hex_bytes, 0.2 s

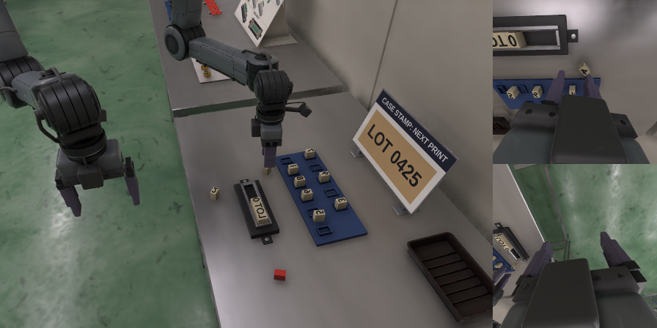R -259 505 460, 0 100 0, -97 0 -26, 94. L 57 634 733, 0 100 0, -6 0 100, 39. Base. Camera 712, 0 67 74, 100 0 0

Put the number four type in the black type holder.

8008008008008008000007E58688468038029EA953800800800
